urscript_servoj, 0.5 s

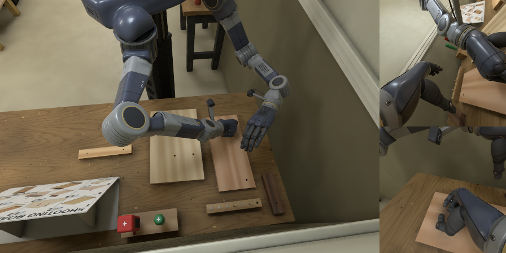R joints 45 91 -130 100 -25 16 139, 396 -66 25, -35 38 -86, 73 68 0, 10, tips 17 29 106, 18 65 107, 7 43 75, -10 40 66, -22 39 60. L joints 9 44 -43 73 86 -54 -86, 548 -127 141, 41 -56 -72, 24 82 -51, 96, tips 15 12 123, 21 -106 124, 4 -106 125, -13 -107 122, -28 -104 102. Torso joints 607. Base. Camera 546 -508 819, -29 36 -89, 75 66 2
servoj([0.7866, 1.5940, -2.2772, 1.7371, -0.4325, 0.2797, 2.4294]) # right
rq_move(228) # right
set_thumb([0.017, 0.029, 0.106]) # right
set_index([0.018, 0.065, 0.107]) # right
set_middle([0.007, 0.043, 0.075]) # right
set_ring([-0.010, 0.040, 0.066]) # right
set_little([-0.022, 0.039, 0.060]) # right
servoj([0.1489, 0.7622, -0.7520, 1.2799, 1.5067, -0.9418, -1.4982]) # left
rq_move(0) # left
set_thumb([0.015, 0.012, 0.123]) # left
set_index([0.021, -0.106, 0.124]) # left
set_middle([0.004, -0.106, 0.125]) # left
set_ring([-0.013, -0.107, 0.122]) # left
set_little([-0.028, -0.104, 0.102]) # left
set_torso([0.607])
set_base([0.000, 0.000, 0.0000])

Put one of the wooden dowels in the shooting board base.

servoj([0.7811, 1.5746, -2.2849, 1.7276, -0.4363, 0.2706, 2.4202]) # right
rq_move(227) # right
set_index([0.017, 0.065, 0.107]) # right
set_little([-0.021, 0.039, 0.060]) # right
servoj([0.1466, 0.7639, -0.7521, 1.2787, 1.5058, -0.9402, -1.4959]) # left
